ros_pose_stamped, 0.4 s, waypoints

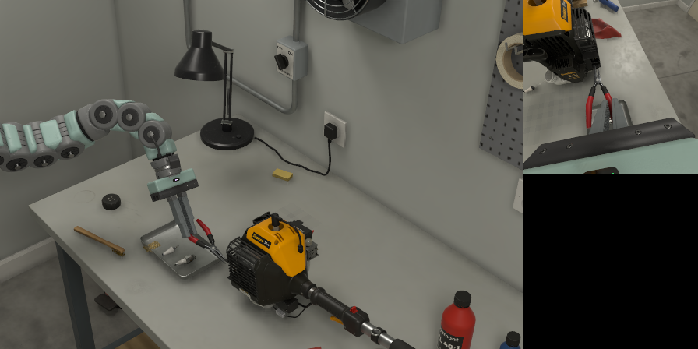R 505 416 117, 58 -14 -80, -10 -99 10, 9. Base. Camera 1712 -519 1379, -58 57 -58, 70 71 -1
pose: {position: {x: 0.5047, y: 0.4160, z: 0.1172}, orientation: {x: 0.948, y: -0.031, z: 0.309, w: 0.063}}
gripper: {position: 0.0090}
base: {forward: 0.0000, left: 0.0000, turn_left: 0.000}

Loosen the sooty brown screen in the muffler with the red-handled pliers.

pose: {position: {x: 0.5208, y: 0.4145, z: 0.1178}, orientation: {x: 0.943, y: -0.029, z: 0.322, w: 0.071}}
gripper: {position: 0.0000}
base: {forward: 0.0001, left: 0.0000, turn_left: 0.000}
